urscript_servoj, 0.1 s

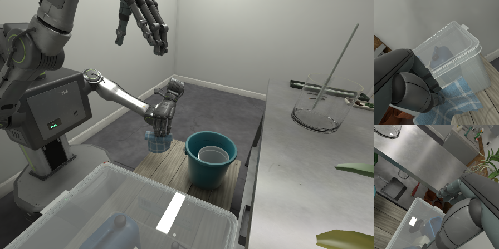R joints 127 19 27 15 -115 15, 703 -93 842, 0 0 -100, 100 0 0, 114, tips 18 -13 147, 25 124 148, 5 125 149, -15 125 145, -33 123 122. L joints 59 21 95 80 -107 -26, 644 102 401, 2 -24 -97, -8 97 -25, 0, tips 17 -48 149, 19 -66 150, 4 -63 149, -15 -57 145, -33 -60 129. Torso joints 309. Camera 1016 -545 950, -28 79 -55, 92 38 8
servoj([2.2147, 0.3292, 0.4674, 0.2610, -2.0053, 0.2662]) # right
rq_move(0) # right
set_thumb([0.018, -0.013, 0.147]) # right
set_index([0.025, 0.124, 0.148]) # right
set_middle([0.005, 0.125, 0.149]) # right
set_ring([-0.015, 0.125, 0.145]) # right
set_little([-0.033, 0.123, 0.122]) # right
servoj([1.0270, 0.3651, 1.6535, 1.4010, -1.8725, -0.4593]) # left
rq_move(255) # left
set_thumb([0.017, -0.048, 0.149]) # left
set_index([0.019, -0.066, 0.150]) # left
set_middle([0.004, -0.063, 0.149]) # left
set_ring([-0.015, -0.057, 0.145]) # left
set_little([-0.033, -0.060, 0.129]) # left
set_torso([0.309])

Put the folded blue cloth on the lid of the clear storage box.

servoj([2.2143, 0.3295, 0.4683, 0.2619, -2.0058, 0.2668]) # right
servoj([1.1327, 0.2743, 1.5590, 1.3207, -1.8309, -0.4376]) # left
set_thumb([0.022, -0.086, 0.131]) # left
set_index([0.023, -0.044, 0.141]) # left
set_middle([0.006, -0.052, 0.144]) # left
set_ring([-0.015, -0.058, 0.145]) # left
